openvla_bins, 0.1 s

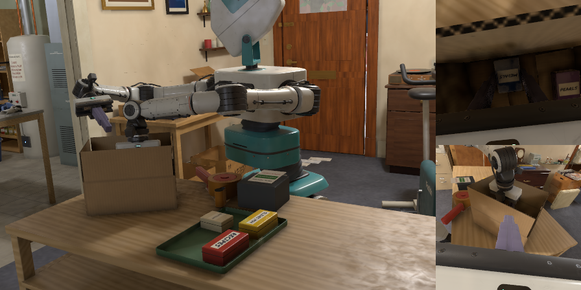R -366 -58 1600, 50 57 -65, -85 18 -50, 0. L -227 154 1451, 7 100 2, -100 7 -6, 54. Base. Camera 517, -6 -97 -24

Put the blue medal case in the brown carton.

128 128 128 128 128 128 0 128 128 128 128 128 128 138 128 128 128
